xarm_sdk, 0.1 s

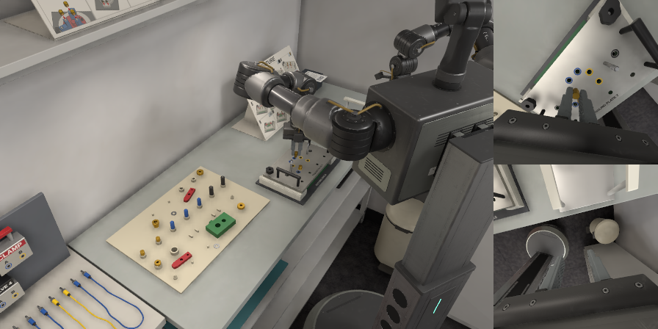R 428 -252 200, 0 0 -100, 50 -87 0, 44. L 482 135 101, 0 0 -100, -50 -86 0, 13. Base. Camera -552 832 1043, 70 -33 -63, -43 -90 0
right.set_servo_cartesian([427.8, -252.0, 200.2, 179.9, 0.1, 29.9])
right.set_gripper_position(339)
left.set_servo_cartesian([481.7, 135.4, 101.4, -179.8, 0.0, -30.1])
left.set_gripper_position(98)
base.move(0.0, 0.0, 0.0)

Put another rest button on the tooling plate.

right.set_servo_cartesian([427.5, -252.2, 200.5, 179.9, 0.1, 29.9])
left.set_servo_cartesian([474.1, 93.7, 97.1, -179.9, -0.1, -30.2])
left.set_gripper_position(0)
